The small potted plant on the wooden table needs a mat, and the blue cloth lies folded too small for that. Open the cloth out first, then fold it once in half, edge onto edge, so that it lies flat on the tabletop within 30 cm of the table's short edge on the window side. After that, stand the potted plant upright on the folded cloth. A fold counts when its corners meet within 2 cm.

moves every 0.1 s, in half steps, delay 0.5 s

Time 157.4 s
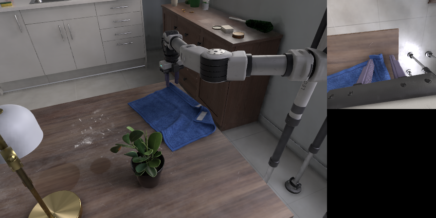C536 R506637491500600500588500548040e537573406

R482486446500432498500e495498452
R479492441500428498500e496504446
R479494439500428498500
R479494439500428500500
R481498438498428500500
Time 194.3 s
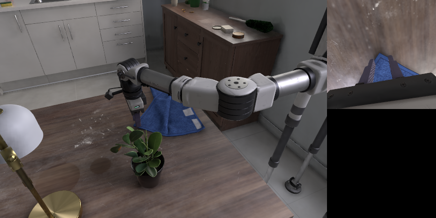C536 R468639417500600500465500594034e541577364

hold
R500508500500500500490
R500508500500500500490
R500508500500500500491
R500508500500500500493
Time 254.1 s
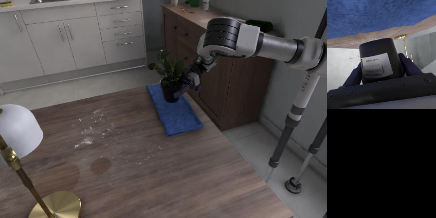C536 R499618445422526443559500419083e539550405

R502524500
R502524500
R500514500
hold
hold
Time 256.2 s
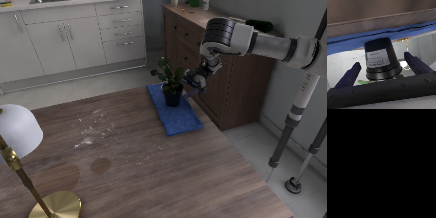C536 R510625455421526444558500418110e542552421

R537470526e530468531
R519486513e515484516
hold
R500500500
hold
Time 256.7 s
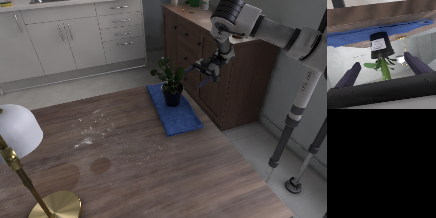C536 R526616467421526444558500418110e551541436

hold
hold
hold
hold
hold
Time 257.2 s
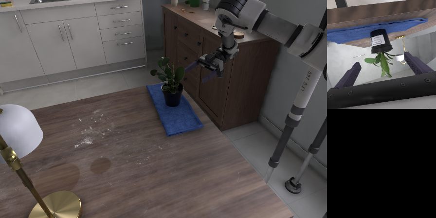C536 R529614468421526444558500419110e553539438

hold
hold
hold
hold
hold
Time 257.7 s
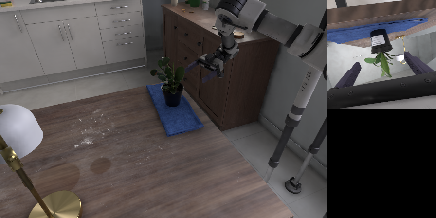C536 R529614468421526444558500419110e553539438

done
